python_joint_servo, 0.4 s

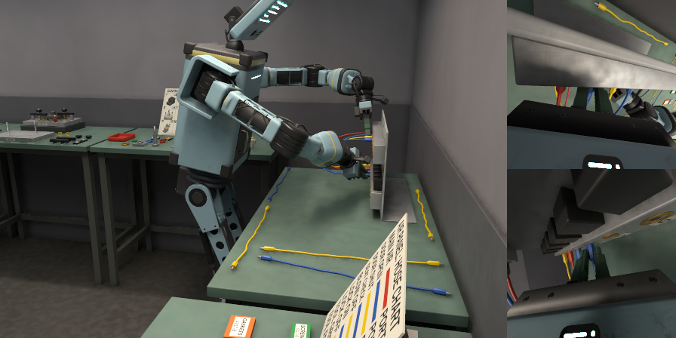R joints 74 25 -93 89 -146 25 -75, 539 29 76, 50 65 -57, -1 -66 -75, 12. L joints 101 38 -93 88 -82 64 -131, 547 138 216, 14 -38 -91, -2 -92 38, 14. Torso joints 504. Base. Camera 494 -1781 577, -21 94 -26, 98 21 -1
right.servo_j([1.298, 0.442, -1.628, 1.554, -2.550, 0.435, -1.316])
right.gripper.move(0.012)
left.servo_j([1.755, 0.665, -1.619, 1.543, -1.430, 1.123, -2.288])
left.gripper.move(0.014)
torso.move(0.504)
base.move(0.000, 0.000, 0.000)

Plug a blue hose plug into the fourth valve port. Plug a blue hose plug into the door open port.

right.servo_j([1.302, 0.442, -1.631, 1.561, -2.542, 0.440, -1.315])
right.gripper.move(0.035)
left.servo_j([1.777, 0.670, -1.647, 1.556, -1.416, 1.108, -2.283])
left.gripper.move(0.032)
